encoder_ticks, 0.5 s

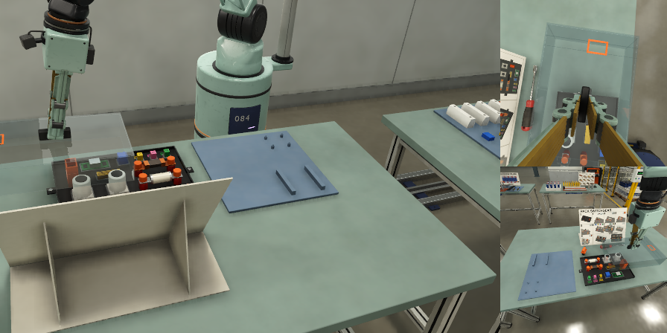R joints 48 35 88 -10 49 49, 578 -685 994, 0 -20 -98, -100 3 -1, 15. Torso joints 5. Base. Camera 1671 -719 1617, -74 37 -56, 38 92 10
2600,2441,3052,1936,2605,2611,15,5,0,0,2048

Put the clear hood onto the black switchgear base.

2539,2357,3211,1928,2550,2668,0,5,0,0,2048
